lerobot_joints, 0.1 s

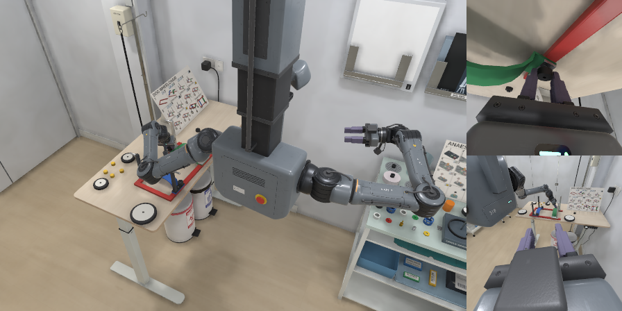R joints 87 77 -77 108 -36 76 55, 396 -224 1304, -31 94 -15, 93 33 17, 44. L joints -42 43 60 96 -67 -27 72, 267 713 935, 45 22 -87, -45 89 0, 29. Torso joints 481. Base. Camera -876 -412 2228, 64 39 -66, 51 -86 -1
{"right_j1.pos": 86.6, "right_j2.pos": 77.4, "right_j3.pos": -77.2, "right_j4.pos": 108.2, "right_j5.pos": -35.9, "right_j6.pos": 76.2, "right_j7.pos": 54.7, "right_grip.pos": 47, "left_j1.pos": -41.6, "left_j2.pos": 43.3, "left_j3.pos": 59.5, "left_j4.pos": 96.1, "left_j5.pos": -67.2, "left_j6.pos": -26.5, "left_j7.pos": 71.6, "left_grip.pos": 30, "t1.pos": 480.5, "forward.pos": 0.0, "left.pos": 0.0, "turn_left.pos": 0.0}

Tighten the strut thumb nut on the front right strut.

{"right_j1.pos": 86.5, "right_j2.pos": 77.3, "right_j3.pos": -77.2, "right_j4.pos": 108.1, "right_j5.pos": -35.9, "right_j6.pos": 76.2, "right_j7.pos": 54.7, "right_grip.pos": 47, "left_j1.pos": -44.9, "left_j2.pos": 49.3, "left_j3.pos": 59.7, "left_j4.pos": 86.7, "left_j5.pos": -69.6, "left_j6.pos": -10.1, "left_j7.pos": 50.2, "left_grip.pos": 23, "t1.pos": 480.9, "forward.pos": 0.1, "left.pos": 0.0, "turn_left.pos": 0.0}
